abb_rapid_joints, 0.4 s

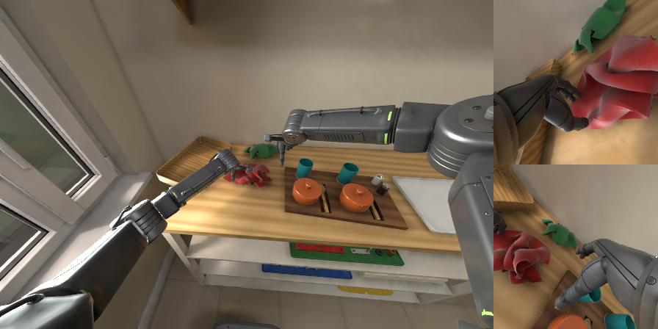R joints 111 23 -122 85 75 -51 71, 641 -90 1022, 0 0 -100, 100 1 0, 81, tips 12 -11 103, 20 89 104, 5 89 105, -8 34 55, -17 33 50. L joints 53 18 -56 74 20 -72 54, 657 104 879, 4 0 -100, -99 -14 -4, 40, tips 12 -14 105, 20 -66 106, 5 -66 106, -8 -34 55, -18 -33 50. Torso joints 742. Base. Head 4 42. Camera 139 6 1419, 74 5 -67, 7 -100 0
T_ROB_R: MoveAbsJ [110.9,22.7,-122.3,84.6,75.3,-51.0,71.3], vmax, fine, tool0;
T_ROB_R: g_MoveTo 80.6;
T_ROB_R: Set_thumb [12.4,-10.5,103.2];
T_ROB_R: Set_index [19.9,89.4,104.1];
T_ROB_R: Set_middle [5.0,89.2,105.1];
T_ROB_R: Set_ring [-8.0,34.3,55.0];
T_ROB_R: Set_little [-17.5,33.3,50.0];
T_ROB_L: MoveAbsJ [53.4,18.1,-56.4,73.8,19.9,-72.4,54.0], vmax, fine, tool0;
T_ROB_L: g_MoveTo 40.0;
T_ROB_L: Set_thumb [12.2,-13.5,104.6];
T_ROB_L: Set_index [20.2,-66.2,105.9];
T_ROB_L: Set_middle [5.2,-66.0,105.7];
T_ROB_L: Set_ring [-8.4,-33.8,55.4];
T_ROB_L: Set_little [-18.1,-32.7,49.7];
Set_torso [741.8];
Set_base [0.0,0.0,0.0];
Set_head [4.0,41.9];

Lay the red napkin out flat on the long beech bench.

T_ROB_R: Set_thumb [12.5,-10.6,103.4];
T_ROB_R: Set_index [19.1,89.6,104.0];
T_ROB_R: Set_middle [4.9,89.4,105.1];
T_ROB_R: Set_little [-17.3,33.3,50.1];
T_ROB_L: MoveAbsJ [53.0,17.9,-56.5,73.5,19.6,-71.9,54.2], vmax, fine, tool0;
T_ROB_L: g_MoveTo 48.0;
T_ROB_L: Set_thumb [12.2,-9.2,104.5];
T_ROB_L: Set_index [20.2,-70.0,105.9];
T_ROB_L: Set_middle [5.2,-69.8,105.6];
T_ROB_L: Set_ring [-8.4,-33.8,55.5];
T_ROB_L: Set_little [-18.0,-32.7,49.8];
